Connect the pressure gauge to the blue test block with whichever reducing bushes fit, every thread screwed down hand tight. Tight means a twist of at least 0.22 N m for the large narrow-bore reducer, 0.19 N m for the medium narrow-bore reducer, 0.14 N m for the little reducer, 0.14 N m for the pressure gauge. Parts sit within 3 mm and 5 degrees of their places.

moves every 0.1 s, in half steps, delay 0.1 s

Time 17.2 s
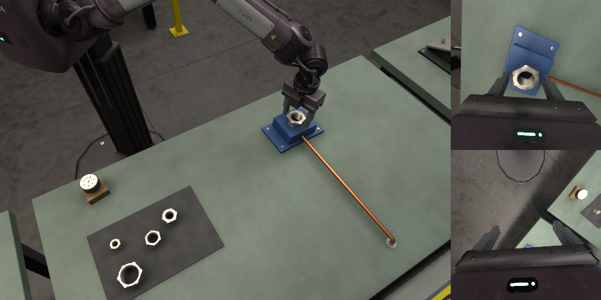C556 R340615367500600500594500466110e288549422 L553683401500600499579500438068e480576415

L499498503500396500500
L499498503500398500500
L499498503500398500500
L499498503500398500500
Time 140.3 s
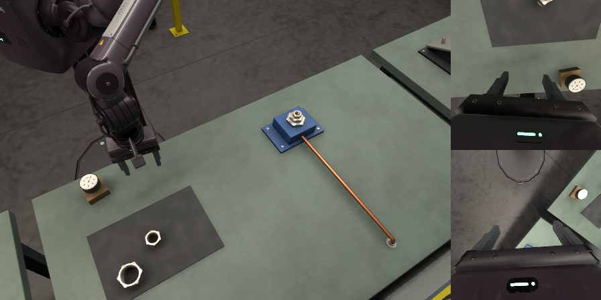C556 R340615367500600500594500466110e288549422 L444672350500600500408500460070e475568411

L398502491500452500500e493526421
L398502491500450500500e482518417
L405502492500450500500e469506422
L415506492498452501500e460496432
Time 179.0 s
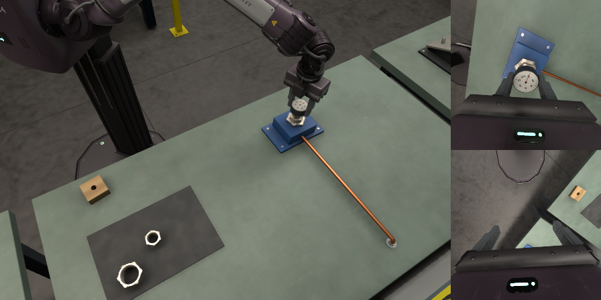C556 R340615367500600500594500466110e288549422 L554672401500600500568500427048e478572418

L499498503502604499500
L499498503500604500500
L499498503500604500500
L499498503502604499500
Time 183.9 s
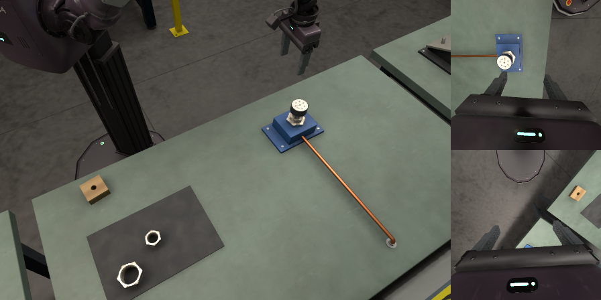C556 R340615367500600500594500466110e288549422 L545643416500600500459500591075e468563403

hold
hold
hold
hold
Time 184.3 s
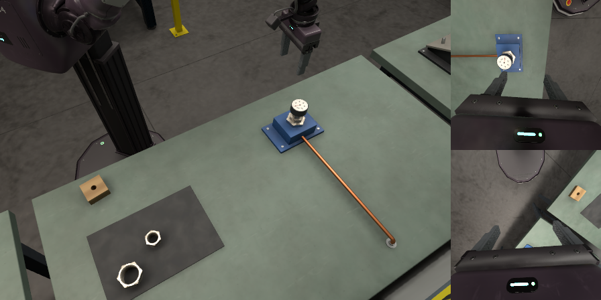C556 R340615367500600500594500466110e288549422 L545643416500600500459500591075e468563403

done
